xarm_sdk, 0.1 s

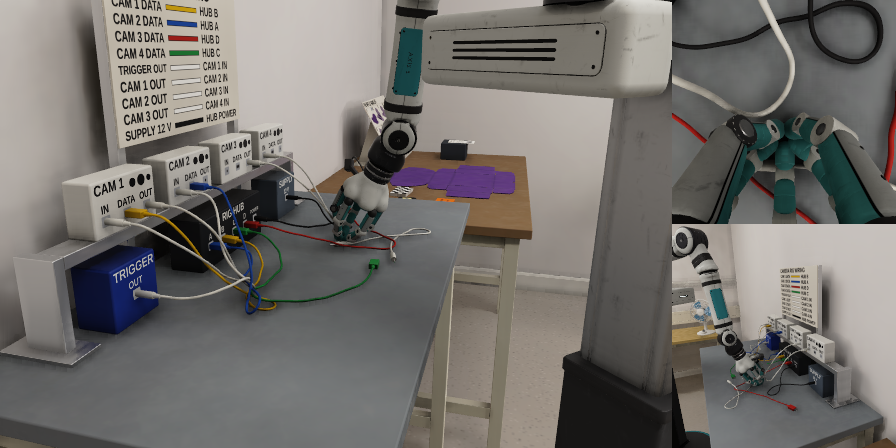R 617 68 19, 37 29 -88, -71 -53 -47, 8, tips 0 -12 147, 12 -4 147, 7 9 147, -6 10 147, -13 -4 147. Base. Camera -434 651 401, 84 -45 -29, -47 -88 0
arm.set_servo_cartesian([617.2, 68.4, 18.7, -152.1, 0.3, -53.0])
arm.set_gripper_position(41)
arm.move_thumb(0.0, -12.0, 146.9)
arm.move_index(12.1, -3.9, 147.1)
arm.move_middle(7.4, 9.2, 147.0)
arm.move_ring(-6.0, 9.8, 147.0)
arm.move_little(-12.7, -4.4, 147.5)
base.move(0.0, 0.0, 0.0)

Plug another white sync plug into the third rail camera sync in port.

arm.set_servo_cartesian([607.2, 56.9, 19.7, -152.0, -0.2, -52.0])
arm.set_gripper_position(60)
arm.move_thumb(0.0, -10.9, 146.4)
arm.move_index(11.0, -3.3, 146.4)
arm.move_middle(6.4, 9.3, 146.3)
arm.move_ring(-7.1, 15.8, 149.0)
arm.move_little(-11.0, -3.3, 146.4)
